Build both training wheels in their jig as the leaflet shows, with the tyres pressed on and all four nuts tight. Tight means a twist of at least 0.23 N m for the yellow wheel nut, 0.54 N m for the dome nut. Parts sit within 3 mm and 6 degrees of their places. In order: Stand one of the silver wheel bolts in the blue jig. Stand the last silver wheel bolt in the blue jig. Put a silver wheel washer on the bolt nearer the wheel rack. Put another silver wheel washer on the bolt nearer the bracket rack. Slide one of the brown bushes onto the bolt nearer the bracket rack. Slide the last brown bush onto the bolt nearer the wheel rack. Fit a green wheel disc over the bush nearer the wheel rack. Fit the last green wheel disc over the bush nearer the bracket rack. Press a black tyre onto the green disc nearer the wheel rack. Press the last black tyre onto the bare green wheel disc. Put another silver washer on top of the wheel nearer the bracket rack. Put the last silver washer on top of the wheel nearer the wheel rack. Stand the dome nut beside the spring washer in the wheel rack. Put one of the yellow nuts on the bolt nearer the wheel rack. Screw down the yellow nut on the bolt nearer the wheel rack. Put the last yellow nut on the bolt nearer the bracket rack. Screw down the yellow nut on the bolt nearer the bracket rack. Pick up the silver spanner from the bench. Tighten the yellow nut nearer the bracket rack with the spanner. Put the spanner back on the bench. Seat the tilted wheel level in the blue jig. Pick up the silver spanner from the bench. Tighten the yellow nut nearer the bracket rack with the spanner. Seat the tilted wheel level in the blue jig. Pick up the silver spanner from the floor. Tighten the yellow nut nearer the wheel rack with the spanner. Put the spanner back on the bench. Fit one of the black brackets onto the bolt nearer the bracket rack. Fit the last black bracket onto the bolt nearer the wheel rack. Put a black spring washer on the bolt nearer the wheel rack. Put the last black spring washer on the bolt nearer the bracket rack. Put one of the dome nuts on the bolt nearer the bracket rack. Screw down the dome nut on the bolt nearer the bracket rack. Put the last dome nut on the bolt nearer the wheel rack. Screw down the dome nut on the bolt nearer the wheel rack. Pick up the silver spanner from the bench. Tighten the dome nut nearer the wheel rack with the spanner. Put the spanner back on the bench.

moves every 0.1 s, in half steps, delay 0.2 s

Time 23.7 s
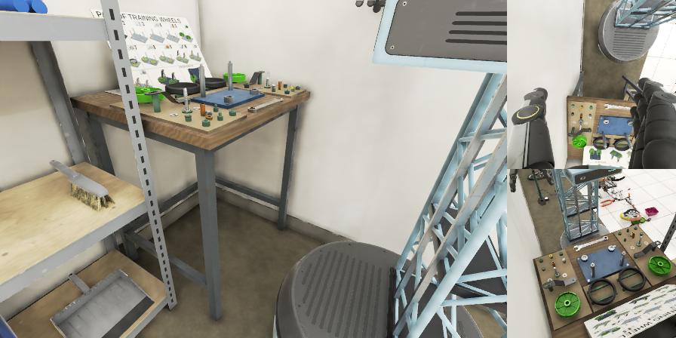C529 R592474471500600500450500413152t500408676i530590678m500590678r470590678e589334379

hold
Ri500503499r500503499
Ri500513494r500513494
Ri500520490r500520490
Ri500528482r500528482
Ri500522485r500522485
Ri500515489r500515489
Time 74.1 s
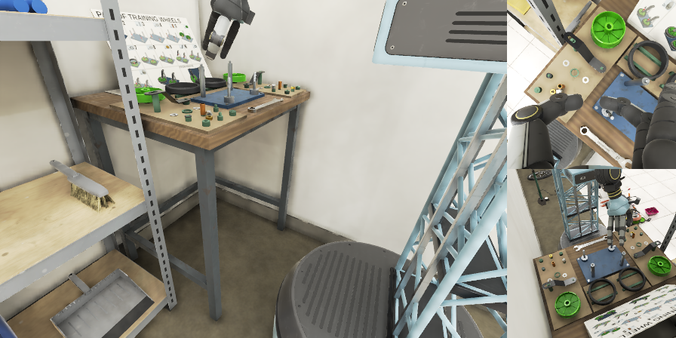C529 R471514441459591497494501600026t500474658i530622659m500523660r470625657e549350416

R487500493501498486500
R487500493501500486500e456502454
R489500494503500486500
R489502496503500486500
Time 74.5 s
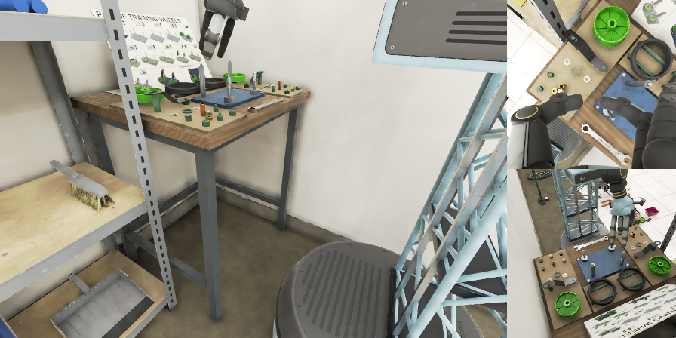C529 R469513440466594497493501600026t500474658i530622659m500523660r470625657e540349406

R484502491501498484500e457508461
R480500490502498480500
R477500491503498476500e449516457
R474502487503498474500
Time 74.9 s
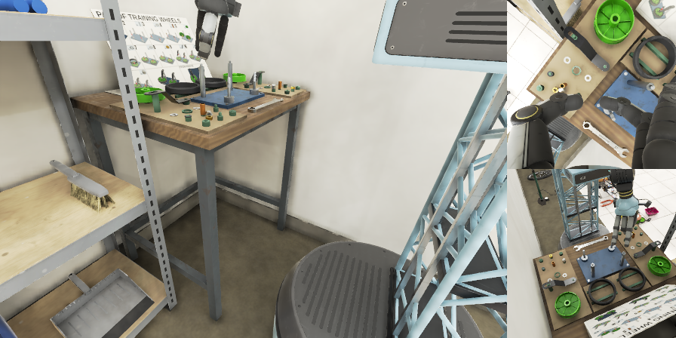C529 R466513439476597498493501600026t500474658i530622659m500523660r470625657e532351398

R470504486502498468500e433530458
R470514488502498470500
R481540492
R495562497
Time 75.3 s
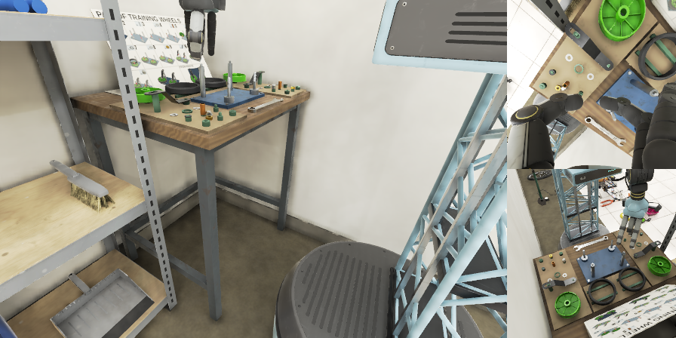C529 R461514436495600499492501600026t500474658i530622659m500523660r470625657e520356390

R502568500
R498568500502500500500
R500568498
R502564500
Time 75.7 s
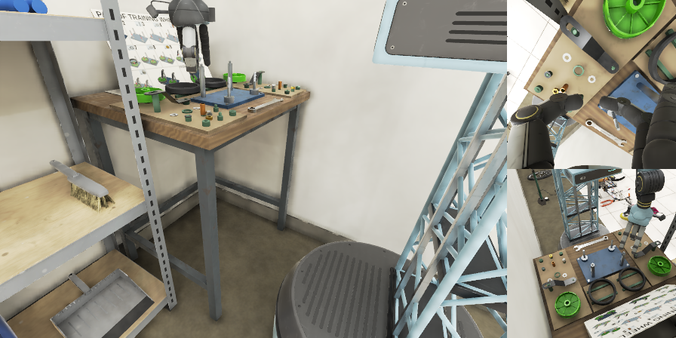C529 R460526436500600499491501600026t500474658i530622659m500523660r470625657e511364393

R502552500
R500540500
R500534500
R502528502
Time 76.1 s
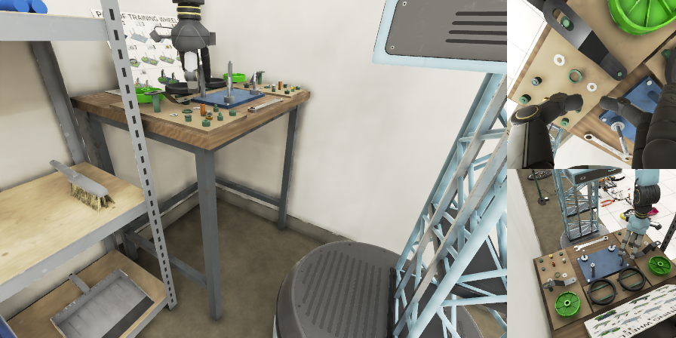C529 R460538436500600500491500600026t500474658i530622659m500523660r470625657e504370396

R500518500
hold
hold
hold
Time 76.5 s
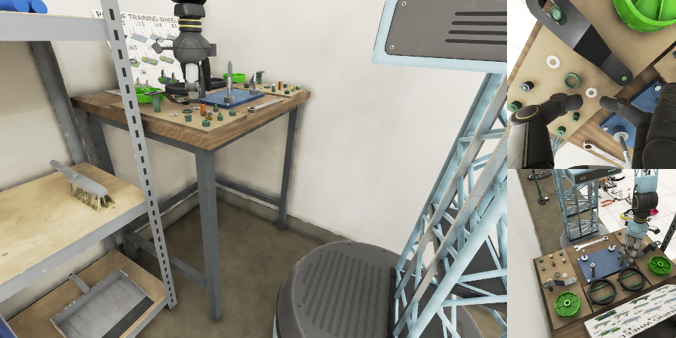C529 R460543436500600500491500600026t500474658i530622659m500523660r470625657e502373398

R502506502
R502512502
R500518500
R500518500
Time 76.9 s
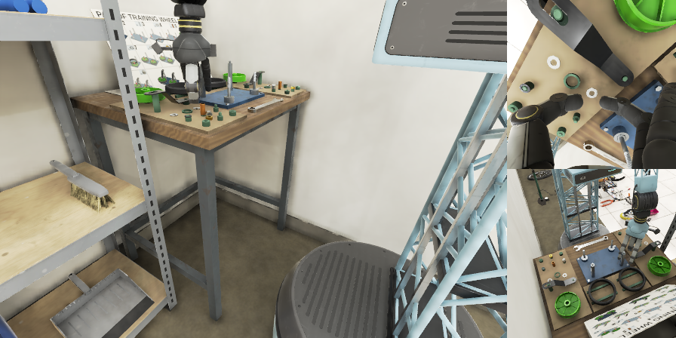C529 R460543436500600500491500600026t500474658i530622659m500523660r470625657e502373399

R502514500
R502510500
R502508500
R500510500
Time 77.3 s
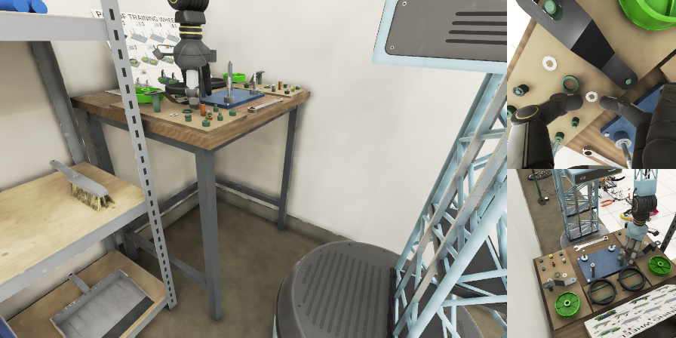C529 R460547436500600500491500600026t500474658i530622659m500523660r470625657e500375400

Ri500502498
Ri500502498
Ri500502498
Ri500503497
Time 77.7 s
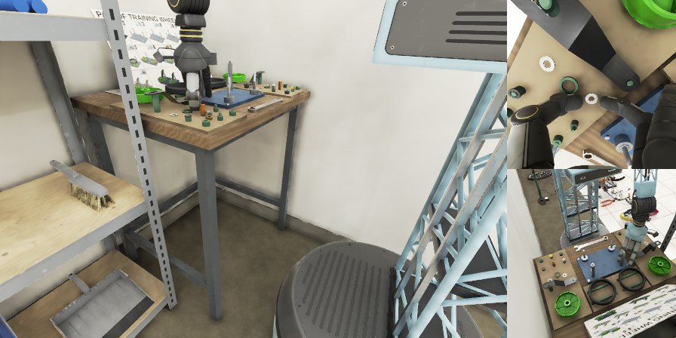C529 R460548436500600501491499600026t500474658i530623658m500523660r470625657e500376400

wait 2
R502502500i500503496
Rt500504500i500502498m500497500
Rt500505500i500501499m500495500
hold
Rt500504500m500495500
Rt500503500m500495500
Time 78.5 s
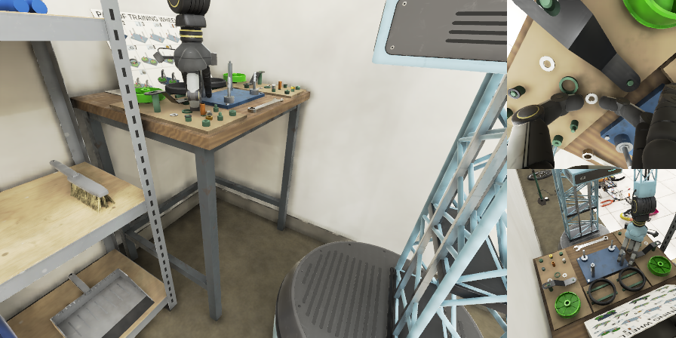C529 R460548436500600501491499600020t500477658i530623658m500520660r470625657e500376400

Rt500503500m500495500
Rt500499500m500499500
Rt500500499i500500499m500497498r500498502
Rt500501498i500496504m500495497r500493506
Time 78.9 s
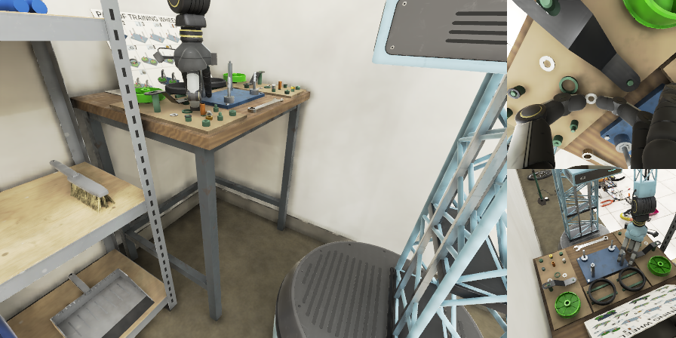C529 R460548436500600501491499600014t500479658i530623658m500517661r470625657e500376400

Ri500493506
R500498498t500504499i500491507m500495498r500492506
R500492498i500491507r500492506
R500484498i500491507r500492506
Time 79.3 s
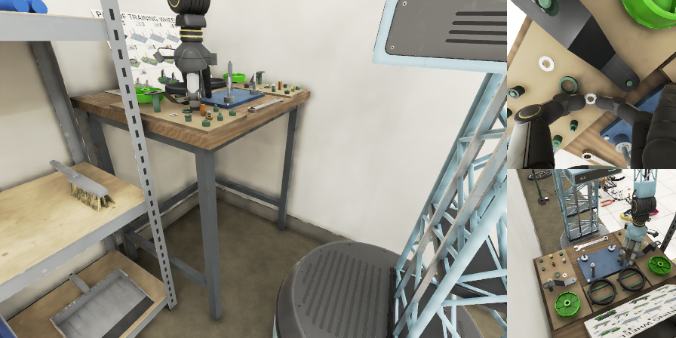C529 R460548436500600501491499600014t500478658i530622660m500516660r470621660e500376400

R500482500i500492506r500492506
R500480502t500503498i500494504m500496498r500492505
R500480500t500502499i500498501m500497499r500493505
R500484500i500501499r500496502
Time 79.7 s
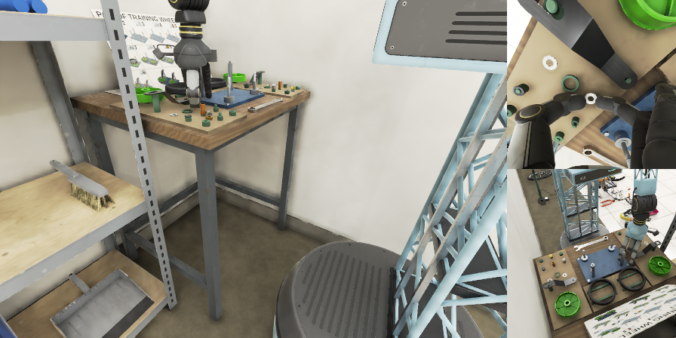C529 R460545436500600501491499600014t500479658i530611668m500516660r470612667e502374399

Ri500501499r500499500
R498498500r500502499
hold
R500498500
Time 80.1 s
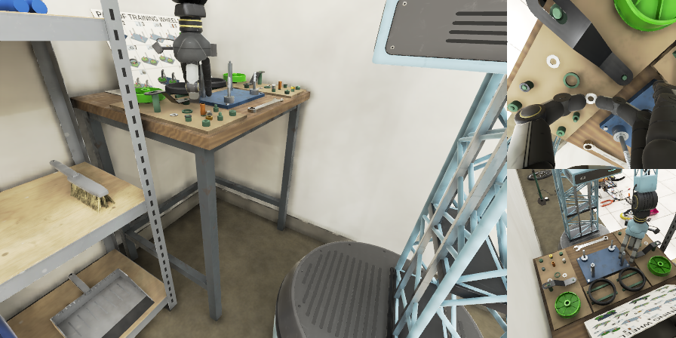C529 R460542436500600500492500600014t500479658i530610668m500516660r470606670e503372398

Rr500501499
hold
R500484500
R500456498
R502430498
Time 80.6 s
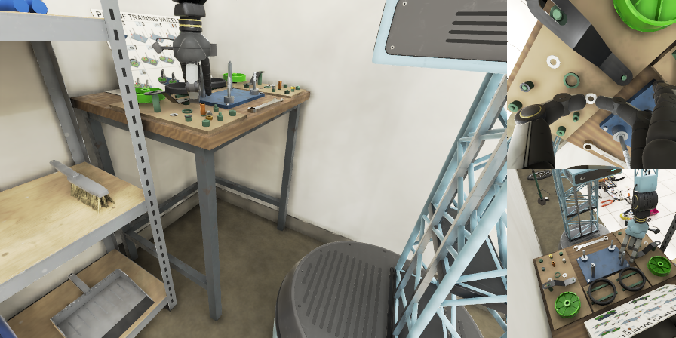C529 R460542436500600500492500600014t500479658i530610668m500516660r470609668e503372398

R502422498
R500422502
R500424502
R510432510t500503498i500499500m500495498r500499501
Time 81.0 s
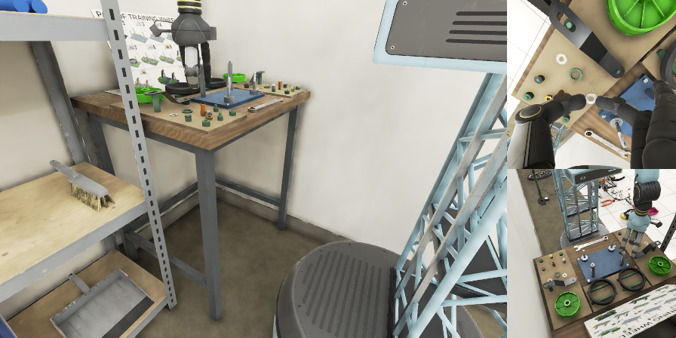C529 R460529436499600501492499600014t500479658i530610668m500516660r470610668e511363392

R528446524i500497501r500497502
R547468540t500504498i500496502m500494497r500495503
R563488553t500503498i500495503m500495497r500495503
R570502559t500502499i500499501m500496498r500498501
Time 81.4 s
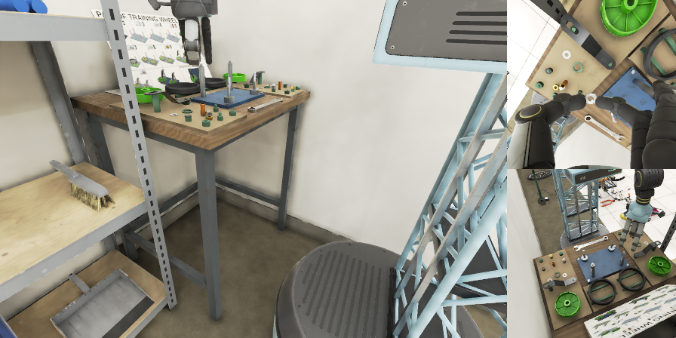C529 R463516439499600501492499600014t500479658i530608669m500516661r470609669e520356391

R571506563i500502499r500502499
R561512553i500504498r500503498
R540522535r500504498
R523530519
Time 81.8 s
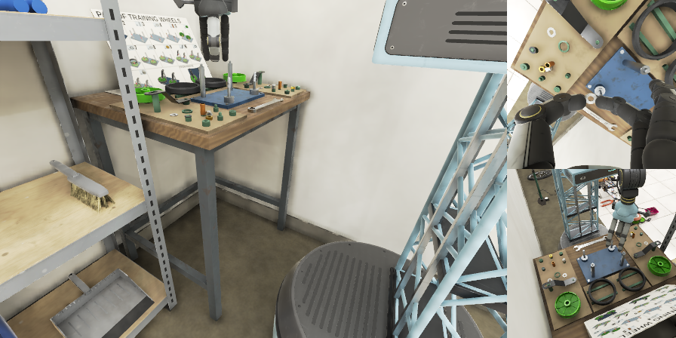C529 R477516451500600500491500600014t500479658i530606670m500516661r470606670e525355399

R518532514500500498500
R514528511i500501499r500501499
R509524506
R502520500
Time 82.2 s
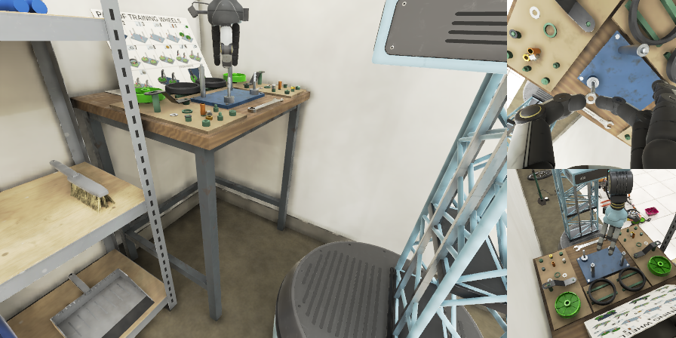C529 R482522455500600500491500600014t500479658i530609669m500516661r470610669e523358404

R500518498
R500514498
hold
hold
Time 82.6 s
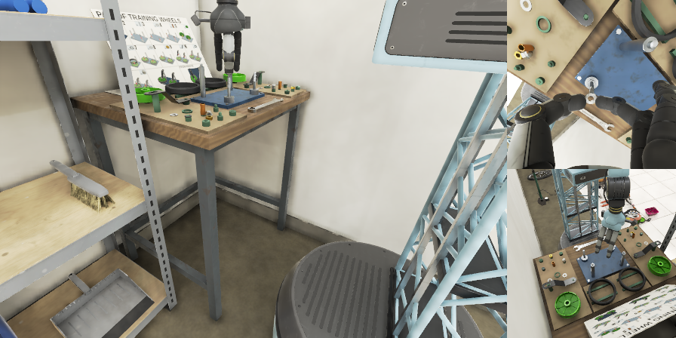C529 R483526455500600500491500600014t500479658i530610668m500516661r470610668e521360406

hold
R499502504
R497504505
R497506504
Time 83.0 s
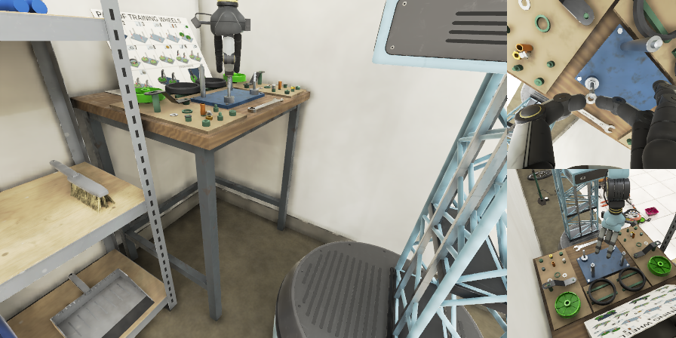C529 R483527456500600500491500600014t500479658i530610668m500516661r470610668e521360406

R500506502
R500506500
R500506500
R500506500
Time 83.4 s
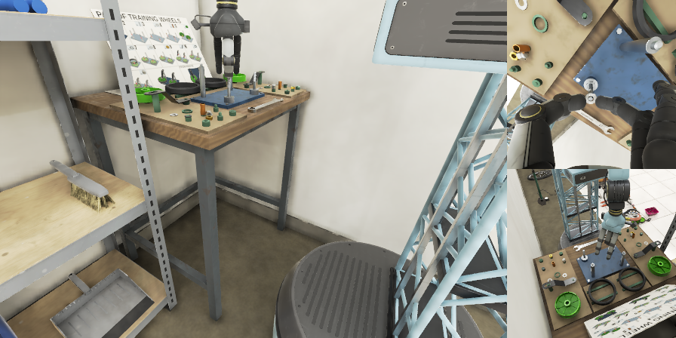C529 R483528456500600500491500600014t500479658i530610668m500516661r470610668e520361407

R500506500
R500506500
hold
R500502500
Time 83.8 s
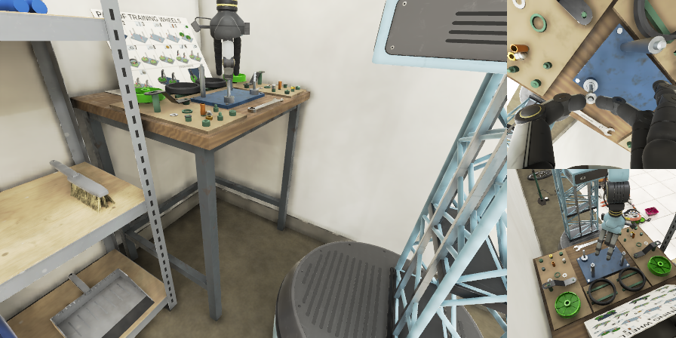C529 R483529456500600500491500600014t500479658i530610668m500516661r470610668e519362407

hold
hold
R502510500
R502520500
R500526500
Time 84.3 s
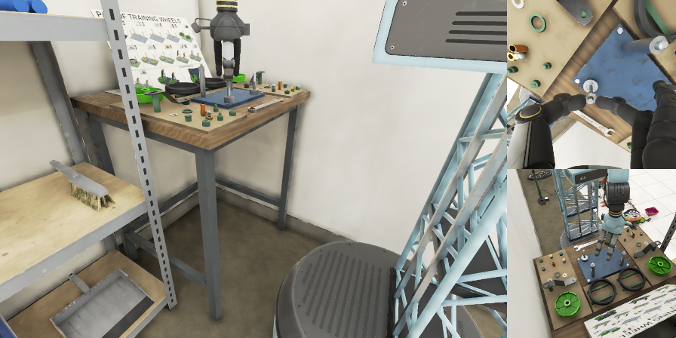C529 R482530456500600500491500600014t500479658i530610668m500516661r470610668e519362408

R498524498
R498522498
R500522500
R500524502
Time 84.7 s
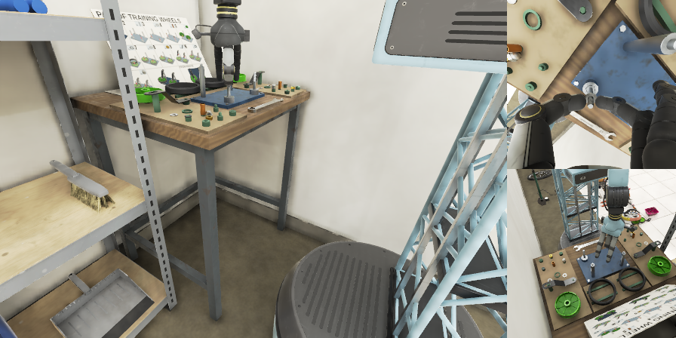C529 R483534456501600500492500600014t500479658i530610668m500516661r470610668e516365410

R500524500
R500522500
R500522500
R500514500
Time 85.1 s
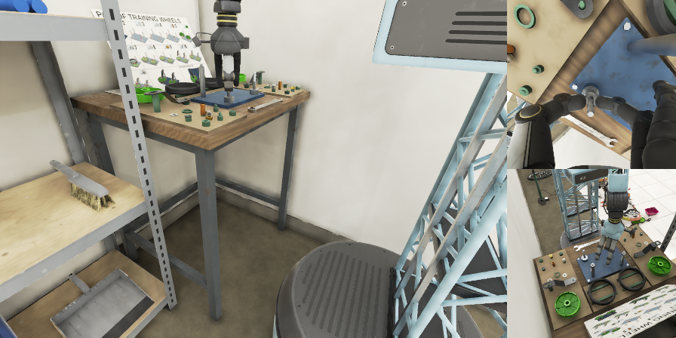C529 R482539456501600500491500600014t500479658i530610668m500516661r470610668e514368413

hold
hold
R500500500
hold
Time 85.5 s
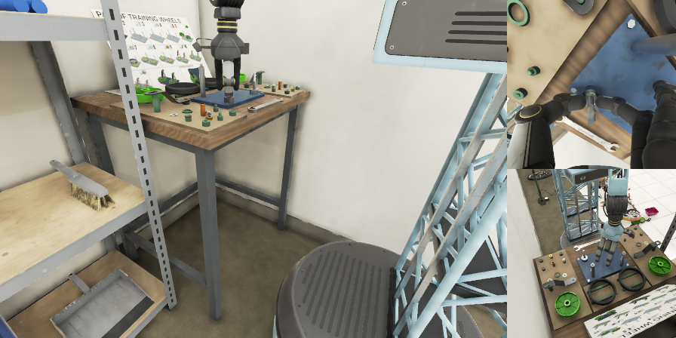C529 R483542456500600500491500600014t500479658i530610668m500516661r470610668e513369414

hold
hold
Rm500497498
Rt500501500m500499500
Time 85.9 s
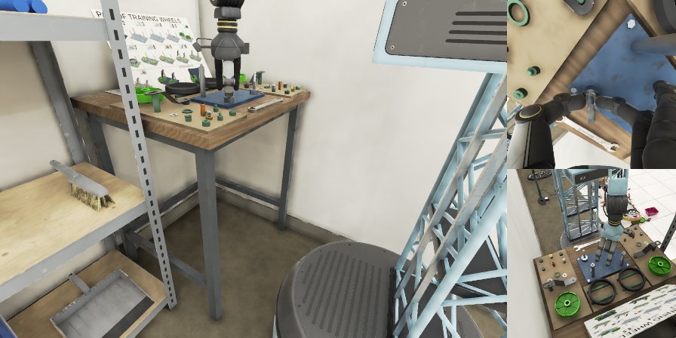C529 R483542456500600500491500600014t500479658i530610668m500516661r470610668e513369414

Rt500499500m500501500
hold
Rt500498500
Rt500497500i500505496m500504500r500505496
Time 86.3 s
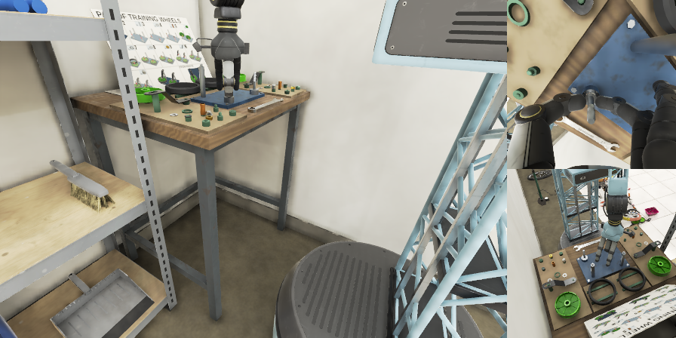C529 R483542456500600500491500600014t500479658i530610668m500517661r470610668e513369414

Rt500495500i500510493m500507500r500510493
Rt500497500i500511492r500511492
Ri500508494r500509493
Ri500506495r500505496
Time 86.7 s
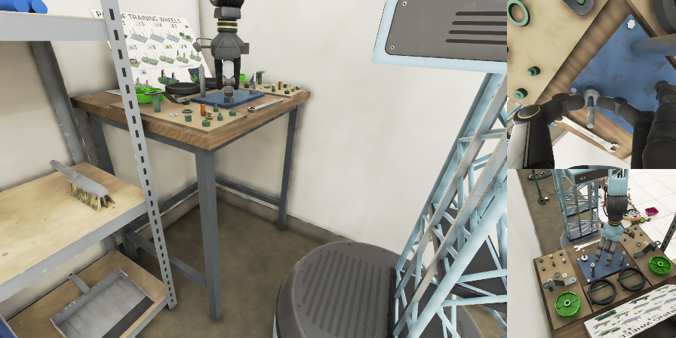C529 R482542456500600500491500600022t500476658i530616663m500521661r470617663e513369414

Rr500503497
hold
hold
R500464500i500501499r500503497
